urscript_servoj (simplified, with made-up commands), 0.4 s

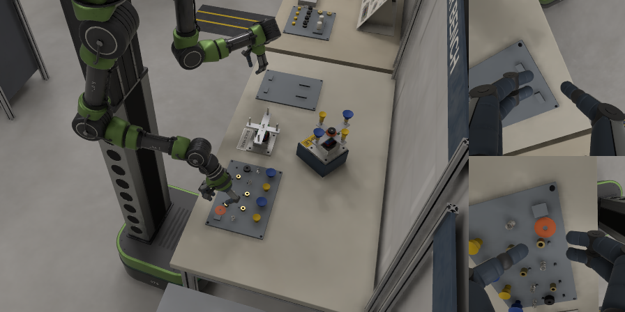R joints -10 -26 109 -13 -45 -159, 350 -192 67, -1 0 -100, -100 8 1, 45, tips 0 -31 129, 12 31 131, -12 31 131. L joints 46 -9 104 -40 -105 -81, 245 488 120, 0 0 -100, -89 46 0, 36, tips 0 27 145, 12 -26 147, -12 -26 146. Torso joints 841. Base. Camera 709 -1020 1374, -22 61 -76, 94 35 1
right: servoj([-0.1697, -0.4583, 1.9069, -0.2300, -0.7857, -2.7820])
right: rq_move(165)
right: set_thumb([0.000, -0.031, 0.129])
right: set_index([0.012, 0.031, 0.131])
right: set_middle([-0.012, 0.031, 0.131])
left: servoj([0.7963, -0.1490, 1.8199, -0.6960, -1.8329, -1.4088])
left: rq_move(182)
left: set_thumb([0.000, 0.027, 0.145])
left: set_index([0.012, -0.026, 0.147])
left: set_middle([-0.012, -0.026, 0.146])
set_torso([0.841])
set_base([0.000, 0.000, 0.0000])

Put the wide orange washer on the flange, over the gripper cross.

right: servoj([-0.1499, -0.4565, 1.8798, -0.1793, -0.7452, -2.8667])
right: rq_move(158)
right: set_thumb([0.000, -0.033, 0.130])
right: set_index([0.012, 0.032, 0.131])
right: set_middle([-0.012, 0.032, 0.131])
left: rq_move(183)
set_base([0.000, 0.000, 0.0002])
